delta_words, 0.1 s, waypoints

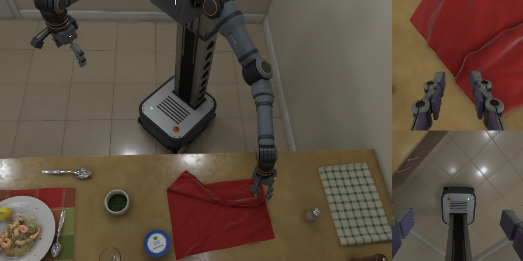R -342 890 718, 0 100 0, -75 0 66, 106. L 363 1228 356, 15 92 -36, -81 32 48, 34. Camera 1295, 7 89 45, 100 -8 0

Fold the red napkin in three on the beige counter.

R right 0 tipaway 0 L left 37 up 11 away 11 tipaway 3 cw 6 close 1
